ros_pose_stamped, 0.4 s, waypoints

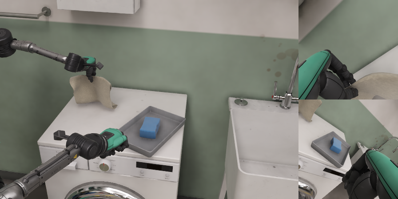R 458 -303 153, 31 16 -94, 83 44 35, 0, tips 21 44 80, 18 45 124, 6 44 74, -10 40 66, -23 39 60. L 638 199 187, 30 30 -91, -64 -64 -42, 3, tips 15 -20 124, 20 -38 120, 5 -37 119, -10 -43 56, -22 -42 51. Camera 83 -991 788, 52 70 -49, 81 -58 3
right_pose: {position: {x: 0.4578, y: -0.3027, z: 0.1530}, orientation: {x: 0.506, y: 0.843, z: 0.153, w: 0.094}}
right_gripper: {position: 0.0000}
right_thumb: {thumb_x: 0.0210, thumb_y: 0.0437, thumb_z: 0.0803}
right_index: {index_x: 0.0178, index_y: 0.0451, index_z: 0.1235}
right_middle: {middle_x: 0.0064, middle_y: 0.0438, middle_z: 0.0744}
right_ring: {ring_x: -0.0101, ring_y: 0.0400, ring_z: 0.0662}
right_little: {little_x: -0.0227, little_y: 0.0388, little_z: 0.0598}
left_pose: {position: {x: 0.6381, y: 0.1988, z: 0.1867}, orientation: {x: -0.901, y: 0.376, z: -0.083, w: 0.199}}
left_gripper: {position: 0.0027}
left_thumb: {thumb_x: 0.0145, thumb_y: -0.0195, thumb_z: 0.1243}
left_index: {index_x: 0.0203, index_y: -0.0379, index_z: 0.1205}
left_middle: {middle_x: 0.0047, middle_y: -0.0366, middle_z: 0.1187}
left_ring: {ring_x: -0.0099, ring_y: -0.0427, ring_z: 0.0560}
left_little: {little_x: -0.0219, little_y: -0.0420, little_z: 0.0507}

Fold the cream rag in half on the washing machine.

right_pose: {position: {x: 0.4576, y: -0.3029, z: 0.1531}, orientation: {x: 0.506, y: 0.844, z: 0.151, w: 0.093}}
right_thumb: {thumb_x: 0.0212, thumb_y: 0.0444, thumb_z: 0.0803}
right_index: {index_x: 0.0173, index_y: 0.0469, index_z: 0.1240}
right_middle: {middle_x: 0.0064, middle_y: 0.0435, middle_z: 0.0748}
right_ring: {ring_x: -0.0100, ring_y: 0.0399, ring_z: 0.0665}
right_little: {little_x: -0.0224, little_y: 0.0386, little_z: 0.0604}
left_pose: {position: {x: 0.5929, y: 0.1568, z: 0.1501}, orientation: {x: -0.893, y: 0.374, z: -0.098, w: 0.233}}
left_gripper: {position: 0.0000}
left_thumb: {thumb_x: 0.0184, thumb_y: -0.0530, thumb_z: 0.1132}
left_index: {index_x: 0.0168, index_y: -0.0294, index_z: 0.1152}
left_middle: {middle_x: 0.0041, middle_y: -0.0315, middle_z: 0.1156}
left_ring: {ring_x: -0.0100, ring_y: -0.0430, ring_z: 0.0559}
left_little: {little_x: -0.0214, little_y: -0.0417, little_z: 0.0509}
